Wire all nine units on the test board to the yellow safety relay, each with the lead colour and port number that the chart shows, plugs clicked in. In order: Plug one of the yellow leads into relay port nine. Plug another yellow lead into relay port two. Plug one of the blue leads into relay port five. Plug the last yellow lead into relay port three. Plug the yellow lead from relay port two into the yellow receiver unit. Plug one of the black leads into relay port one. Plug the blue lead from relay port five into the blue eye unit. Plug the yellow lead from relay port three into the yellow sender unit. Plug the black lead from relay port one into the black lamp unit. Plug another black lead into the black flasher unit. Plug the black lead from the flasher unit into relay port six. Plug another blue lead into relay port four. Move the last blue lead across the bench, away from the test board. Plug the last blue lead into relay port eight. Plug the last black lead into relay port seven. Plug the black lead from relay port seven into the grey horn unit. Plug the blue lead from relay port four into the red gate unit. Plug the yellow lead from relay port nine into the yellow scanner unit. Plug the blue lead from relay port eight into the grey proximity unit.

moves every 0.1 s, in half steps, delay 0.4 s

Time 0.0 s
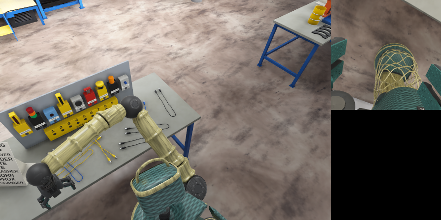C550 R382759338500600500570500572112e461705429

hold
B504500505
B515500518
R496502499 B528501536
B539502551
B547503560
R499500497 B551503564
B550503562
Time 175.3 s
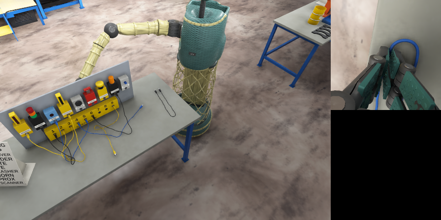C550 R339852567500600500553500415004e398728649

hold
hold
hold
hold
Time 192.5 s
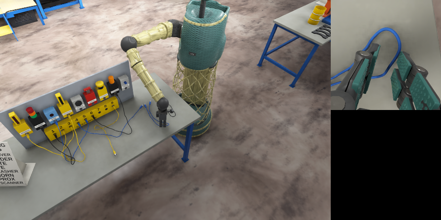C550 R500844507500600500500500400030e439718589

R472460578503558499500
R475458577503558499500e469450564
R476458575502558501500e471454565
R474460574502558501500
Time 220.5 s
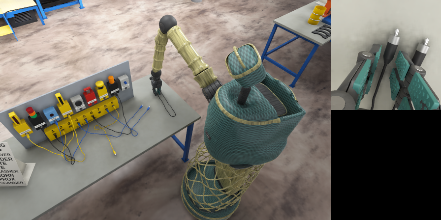C550 R486852599500600499590500544016e508677578

R507464493
R511434481
R515410464
R514402440503498499500
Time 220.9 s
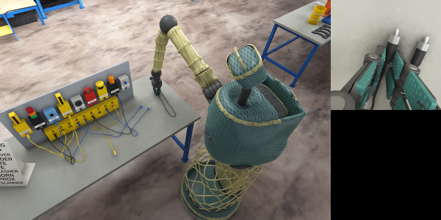C550 R486851599500600499590500544013e509677578

R510406417
R507410404501498498500
R505412400498496499500
R500416399
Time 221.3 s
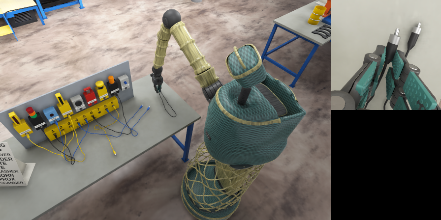C550 R488836594499600500590501544013e514665572

R494424402500496500500
R479436402e520452420
R465450402498496499500e515460421
R452462403e500472418
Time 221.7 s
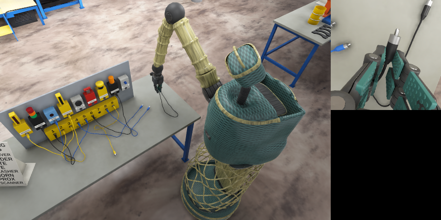C550 R490817574500600501589500546013e518646552

R440468399497496501500e488482417
R429478397499496502500e476494424
R421490399499496502500
R416500407
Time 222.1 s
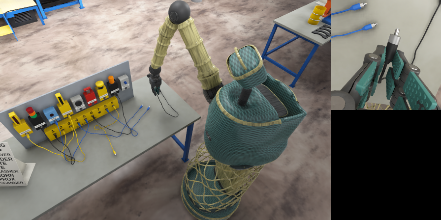C550 R486805556500600502588499548013e521635532

R413506410497496501500
R411508411
R409512413499496502500
R406518417499496502500
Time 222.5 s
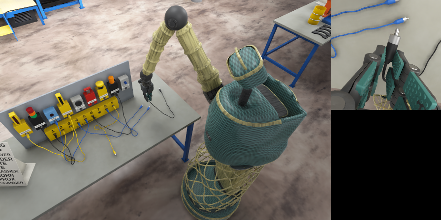C550 R471800534500600502587499550013e516633513

R404524421499496502500
R401530429499496502500
R400534433499496502500
R397538438501496503500
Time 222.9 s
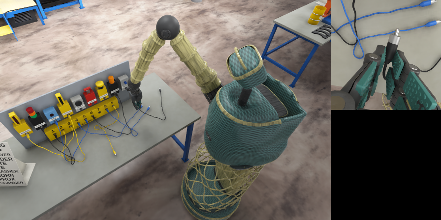C550 R450802514500600502585499552013e506638499

R394542446501496503500
R396548461499496502500e436570488
R396554483
R403560519498498503500
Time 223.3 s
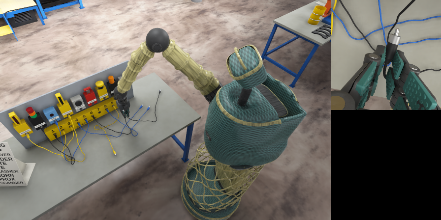C550 R429809499500600502584499555013e494648487

R409562550499496504500
R417562570
R423558578501498503500
R434550573
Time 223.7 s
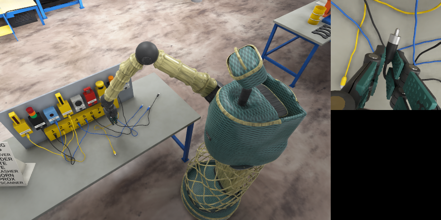C550 R407819493500600502582499557013e480663482

R445540564
R463528548
R478516533501498503500
R490508518
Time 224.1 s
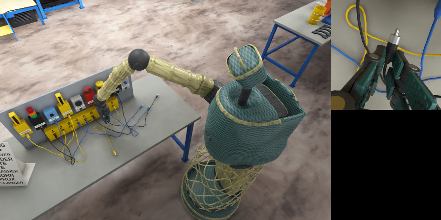C550 R392831506499600502581499558013e468680491

hold
R500498500
hold
hold
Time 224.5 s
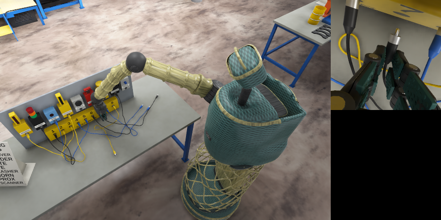C550 R383837516498600502581500559013e463690498

hold
R500500500
R501500503
hold
hold
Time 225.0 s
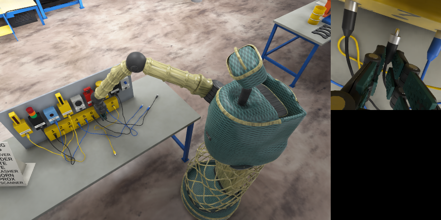C550 R383837517498600502581500559013e463690499

hold
R492500504
R484500509502502501500
R484500513503502502500
R489500517505500503500
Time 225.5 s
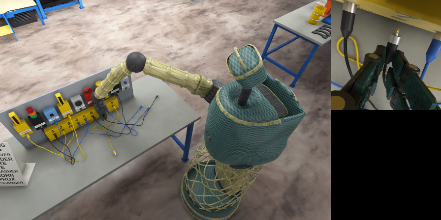C550 R383838518498600502581500559013e463691499

R490496515507500504500
R487494515507500504500
R488494514
hold
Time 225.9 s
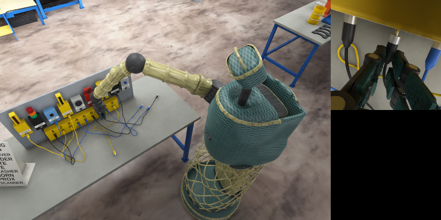C550 R380838520498600503581500558013e462692499

R497496505
R498496503
R499496502
hold
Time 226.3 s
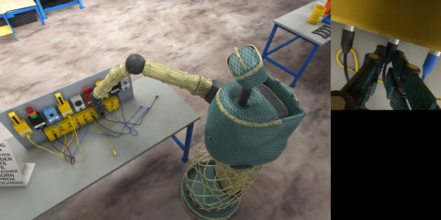C550 R379838521497600506581499558013e462693498

hold
R498496503502500501517
hold
hold
hold
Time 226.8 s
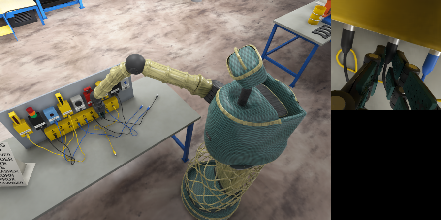C550 R379838521496600506581500559013e462693498

hold
hold
hold
hold
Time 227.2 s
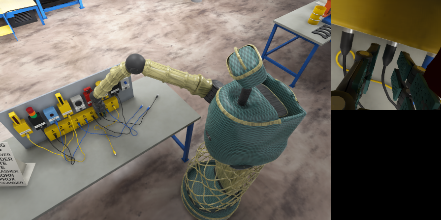C550 R379838522496600506581500559030e462693498

R509488487
R520474475500502500500
R525444466500504500500
R525416466500508500500
R514390476500512500500
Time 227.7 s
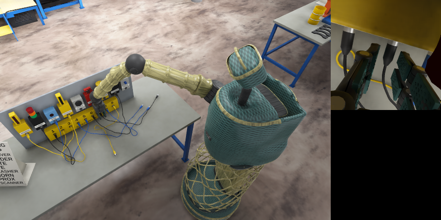C550 R379838522495600507581500559030e462693498

R507380490498514499500
R518382510498514499500
R540396527499516497500
R566420545499518497500
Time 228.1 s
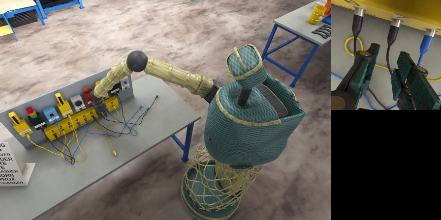C550 R383827516495600507583500556030e467682493

R586448555499520497500
R597474563498520499500
R600490567497520498500
R600498567498522496500
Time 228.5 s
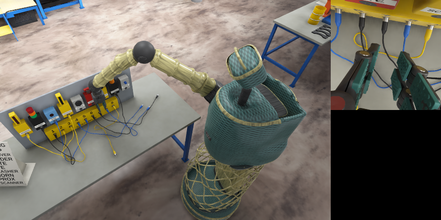C550 R388803517496600507588501547030e478666490

R596500565499522497500e538466537
R597500563499522497500e538468540
R598498566498522499500e536470539
R598498566498522499500e536472536
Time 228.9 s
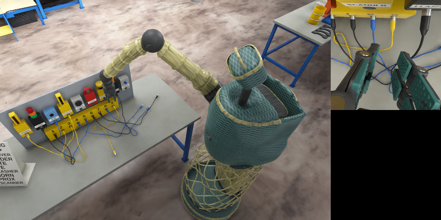C550 R407795530497600505594501533030e488653497

R596498565498522499500e538474537
R596498565499522497500e538478537
R596496565499522497500
R598496566498522499500
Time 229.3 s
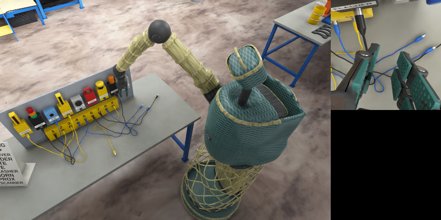C550 R428795544499600504598501517030e497645505

R598498566498522499500
R598504566498522499500
R596512565500520500500
R592530564501520498500
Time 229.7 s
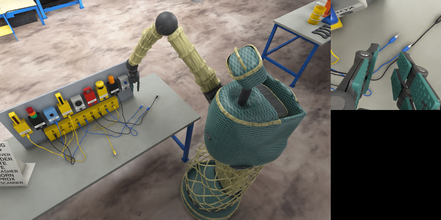C550 R449795558500600503600500501030e506640514

R584550561499520497500
R561580546498518499500
R536606529500516500500
R516618516501514498500
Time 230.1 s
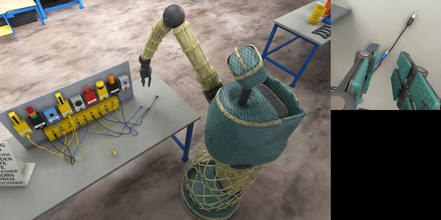C550 R470796572499600501599501485030e515637526

R503618507501514498500
R497604501500512500500
R498586499501508503500
R501560498501504503500
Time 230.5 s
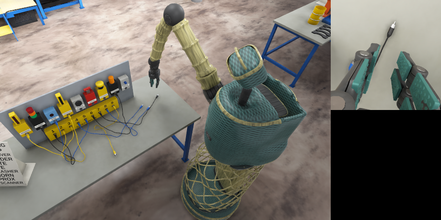C550 R483812582500600500596500472030e513645543

R499536497
R498514496
R498502496500500500500
R501498498
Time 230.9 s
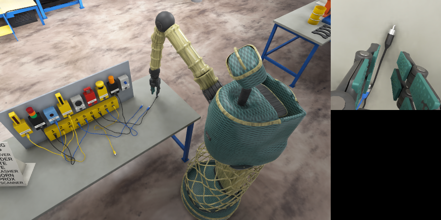C550 R484835584500600500593500464030e503661556

hold
R500502500
R500514500500502500500
R503528499500504500500
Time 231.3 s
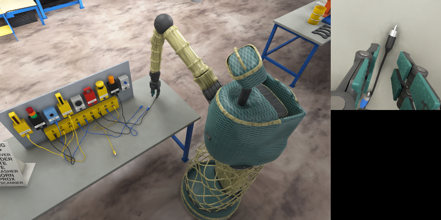C550 R483840583500600500593500463030e501666559

R504542501
R503546502500502500500
R503538499500502500500
R501524498
